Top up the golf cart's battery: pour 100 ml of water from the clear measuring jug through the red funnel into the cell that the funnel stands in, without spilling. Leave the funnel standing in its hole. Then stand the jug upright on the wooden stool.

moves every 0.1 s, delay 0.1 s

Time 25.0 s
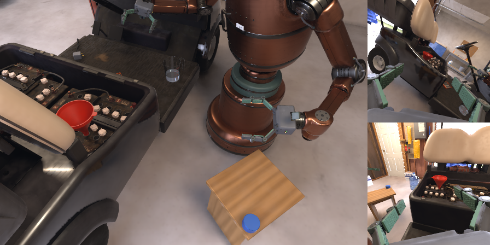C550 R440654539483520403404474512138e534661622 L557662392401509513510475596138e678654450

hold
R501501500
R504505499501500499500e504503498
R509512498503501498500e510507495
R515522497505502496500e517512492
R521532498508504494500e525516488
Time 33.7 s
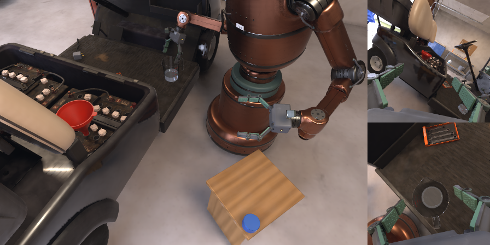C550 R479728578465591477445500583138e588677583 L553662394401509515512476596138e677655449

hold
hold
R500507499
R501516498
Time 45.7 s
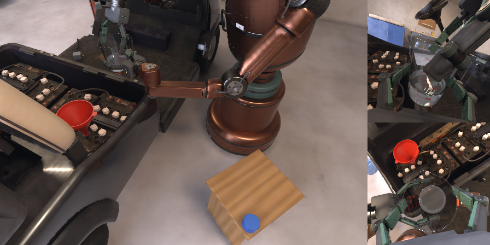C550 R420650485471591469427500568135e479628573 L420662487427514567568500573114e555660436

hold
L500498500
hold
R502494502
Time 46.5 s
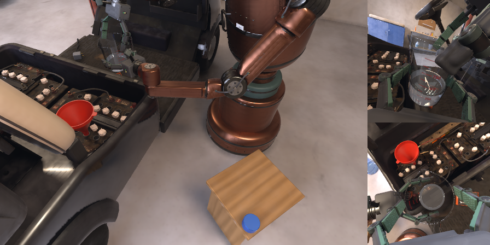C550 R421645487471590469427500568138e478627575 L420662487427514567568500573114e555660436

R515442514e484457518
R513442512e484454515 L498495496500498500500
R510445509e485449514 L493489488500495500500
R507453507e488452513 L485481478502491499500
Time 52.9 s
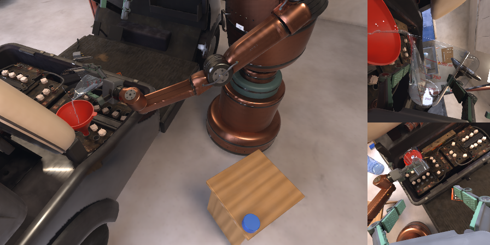C550 R427614494471591469427500568138e470600584 L396665447413506549517410540114e536642436

L504489508483501507500
L505483510482501508500e513512497
L506477511483501509500
L506477511485500508500
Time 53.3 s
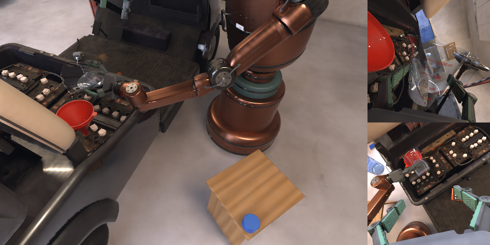C550 R427614494471591469427500568138e470600584 L397661449413509548523421557114e539646435

L505480509488500507500
L504485507491500505500
hold
hold
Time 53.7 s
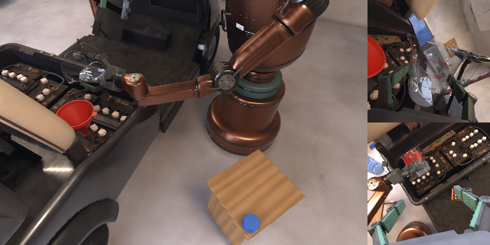C550 R427614494471591469427500568138e470600584 L399655452412510547528432568114e543649433

hold
hold
L500498500500500500500
hold
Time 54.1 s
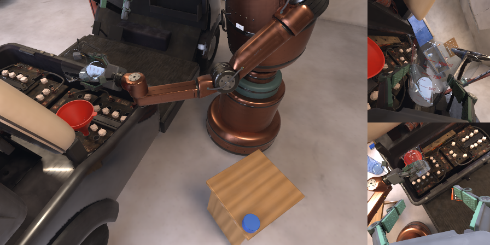C550 R427614494471591469427500568138e470600584 L399655452412510547529433568114e543649433

hold
hold
L509499494496499501500
L519499488492497502500
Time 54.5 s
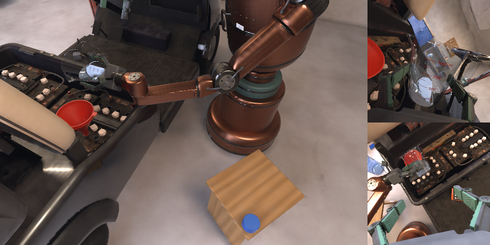C550 R427614494471591469427500568138e470600584 L399655452412510547529433568114e543649433

L533500480487494503500
L543499475484493504500
L550499472482492505500e555522458
L554499470481492506500e558517457
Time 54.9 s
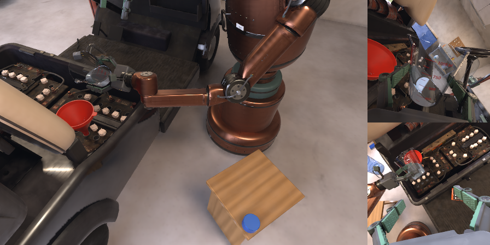C550 R427614494471591469427500568138e470600584 L409655446409515538524445580114e554655425

L555500469480492506500e558513461
L555499468479492506500e558511467
L555499468479491505500
L556499467479491505500
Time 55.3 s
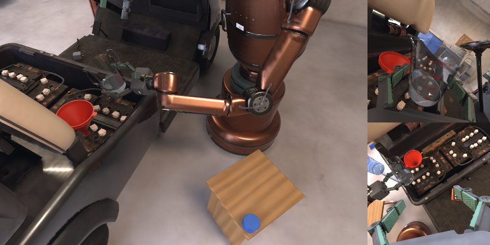C550 R427614494471591469427500568138e470600584 L428656436404516524518468593114e574660411

L558502466481490505500
L560504464482489505500
L561508465485489504500
L560512466488488503500
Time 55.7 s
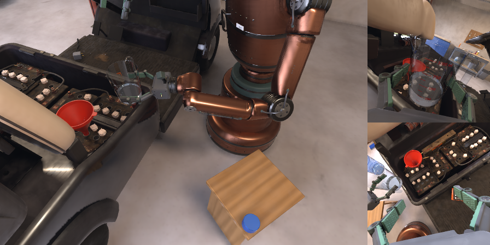C550 R427614494471591469427500568138e470600584 L447657425402515509508490599114e594666410

L560516467492488501500
L560520467496488501500
L560522468498488500500
L560523468499488500500
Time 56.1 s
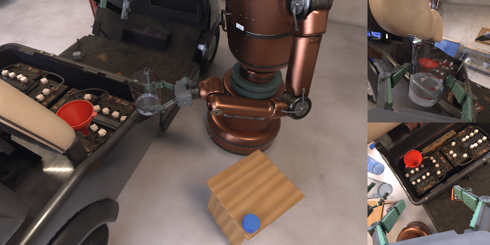C550 R427614494471591469427500568138e470600584 L468662415401514495494500600114e616671418

L559524469500488500500
L560524468500488500500
L560525468500488500500
L560525469500488500500
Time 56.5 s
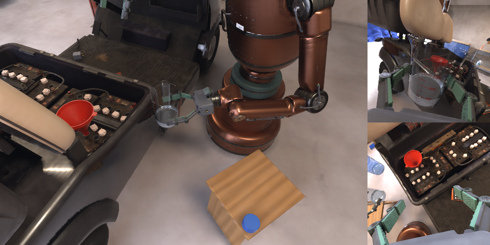C550 R427614494471591469427500568138e470600584 L488670405403514482481500598114e636672427

L560524470500488500500
L560524470500488500500
L560524469500488500500
L560524470500488500500
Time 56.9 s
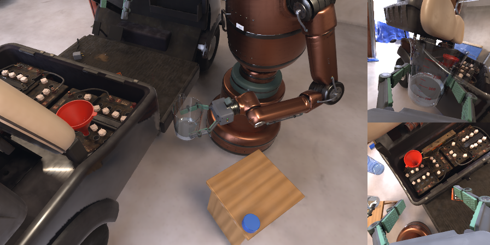C550 R427614494471591469427500568138e470600584 L508678396406514469468500595114e654668435

L560524470500488500500
L560524470500488501500
L560524470500488500500
L560524470500488500500
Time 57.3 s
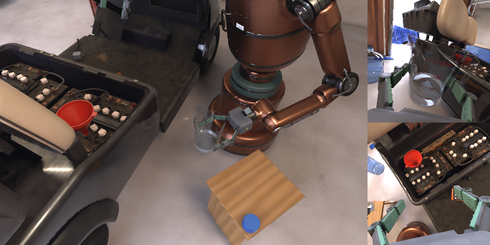C550 R428614494471591469427500568138e470600584 L529686386411514456456500590114e668661440

L560524471500488500500
L560524471500488500500
L560524471500488500500
L560524471500488500500
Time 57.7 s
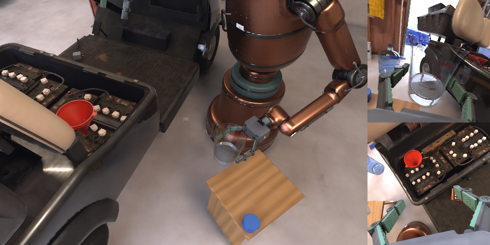C550 R428614494471591469427500568138e470600584 L549695376418514445444500583114e677654444

L559526471500488500500
L557530472500489500500
L553536473500489500500e502499507
L548543476500490500500
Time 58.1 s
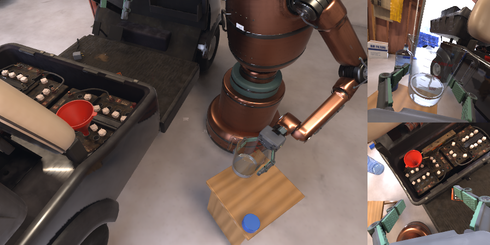C550 R428614494471591469427500568138e470600584 L569704367426514435434500575114e683649447

L537551482500492500500
R500500500 L526556487500494499500
L515555492500496499500e477519486
L510549495e477518487
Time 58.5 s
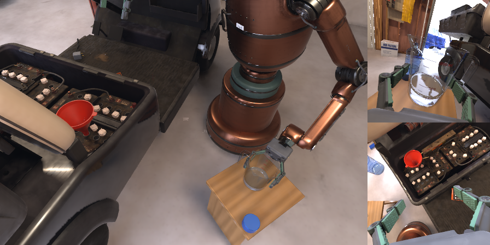C550 R428614494471591469427500568138e470600584 L581721361431513428428500569114e680652446

L507537497501498499500e481514489
L505527498501498499500e485511494
L502515499e491507497
hold
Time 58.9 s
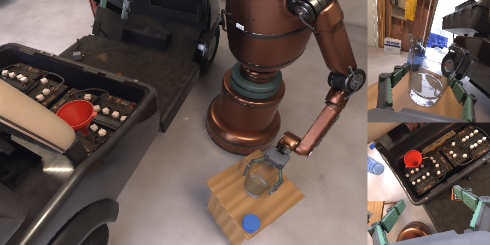C550 R428614494471591469427500568138e470600584 L584734360433514427426500567114e673657441

hold
hold
hold
L500500500
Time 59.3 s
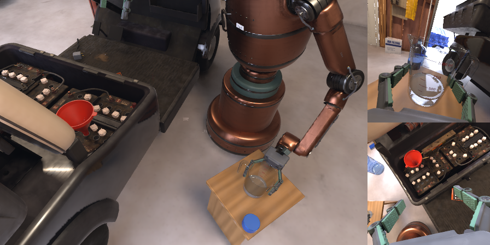C550 R428614494471591469427500568138e470600584 L584735360434514426426500567114e672658441

L500503500
L500505500
L500506500
L500506500
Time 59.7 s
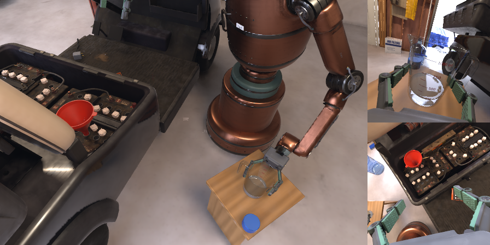C550 R427614494471591469427500568138e470600584 L584737360434514427426500567114e671658441

L500506501
L500507501e495502493
L500507501e495502491
L501499500e501500501
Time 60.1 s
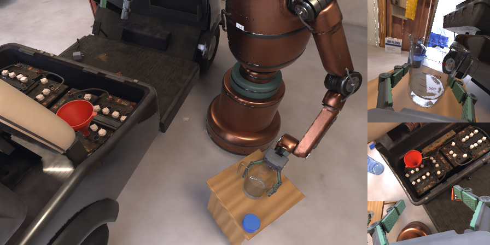C550 R428614494471591469427500568138e470600584 L583738360434514426426501567114e670659440

hold
hold
hold
hold
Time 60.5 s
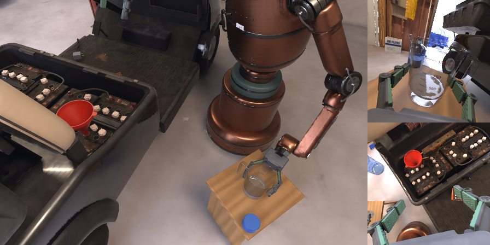C550 R427614494471591469427500568138e470600584 L584738360434514427426500567114e670659440

L500499501
L500499501500500500517
hold
hold
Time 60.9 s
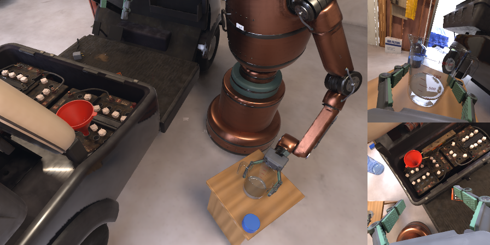C550 R428614494471591469427500568138e470600584 L584738360434514427426500567116e670659440

L500500500
hold
hold
L500500500
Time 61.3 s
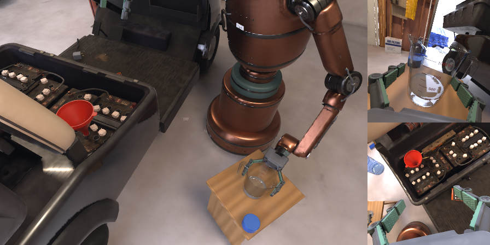C550 R428614494471591469427500568138e470600584 L584738360434514427426500567131e670659440

hold
L502500502
L507499507
L513499514
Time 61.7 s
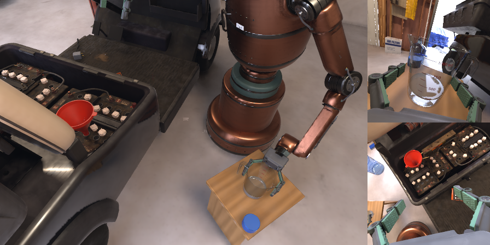C550 R427614494471591469427500568138e470600584 L584738360434514427426500567131e670659440

L522498523
L528498530e519487513
L533497534e522484513
L533493535
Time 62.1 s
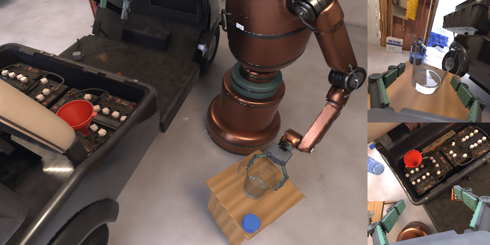C550 R427614494471591469427500568138e470600584 L591737368434514427426500567131e674656444

L532484532
L527474529
L521467522
L515466517
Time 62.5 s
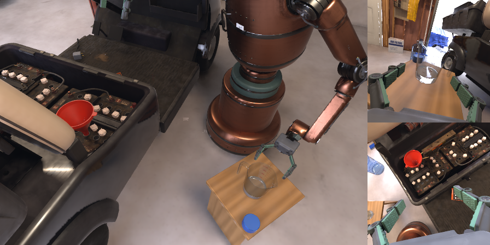C550 R428614494471591469427500568138e470600584 L601732379434515426426500567131e683649450

L511471511
L508478507
L504487504
hold
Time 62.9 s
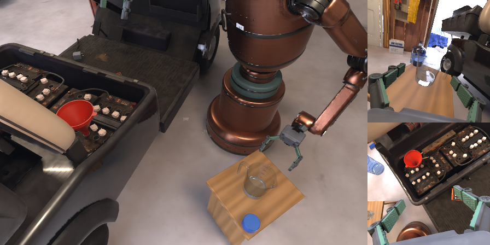C550 R428614494471591469427500568138e470600584 L605723383434515426426500567131e691641454

hold
hold
hold
hold
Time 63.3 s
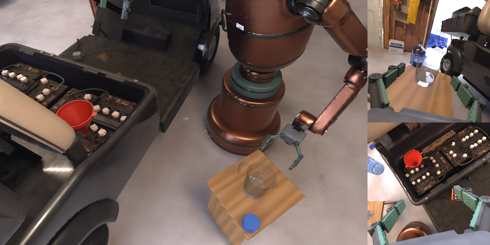C550 R428614494471591469427500568138e470600584 L605722383434514427426500567131e691640455

hold
hold
hold
hold
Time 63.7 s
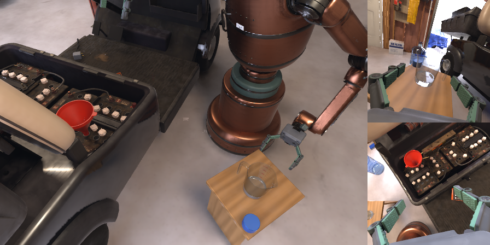C550 R428614494471591469427500568138e470600584 L605722383434514427426500567131e691640455

hold
hold
hold
L500500500
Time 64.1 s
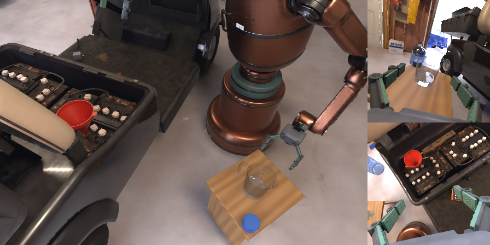C550 R428614494471591469427500568138e470600584 L605722383434514427426500567131e691640455

hold
hold
hold
hold
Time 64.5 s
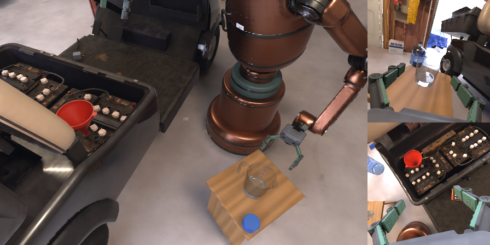C550 R428614494471591469427500568138e470600584 L604722383434514427426500567131e691640455

hold
hold
hold
hold
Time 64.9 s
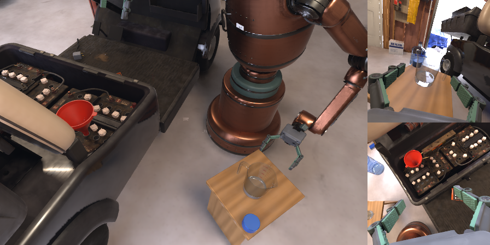C550 R428614494471591469427500568138e470600584 L604722383434514427426500567131e691640455

done
